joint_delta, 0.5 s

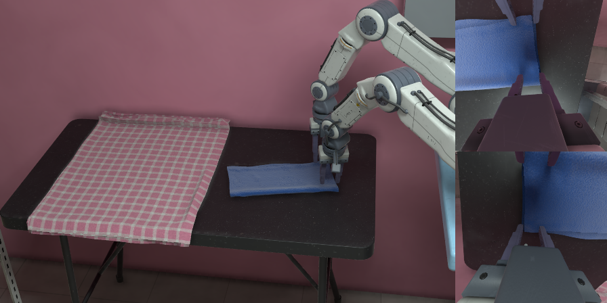R joints 32 56 98 0 26 -134, 666 -422 774, 0 0 -100, 98 22 0, 34. L joints -51 67 72 18 26 -41, 636 -303 777, 7 -30 -95, -97 -22 0, 34. Torso joints 709. Camera 562 1355 1915, 19 -83 -53, -98 -19 -5

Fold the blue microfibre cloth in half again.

R491515496500489515500 L509513500529490466500
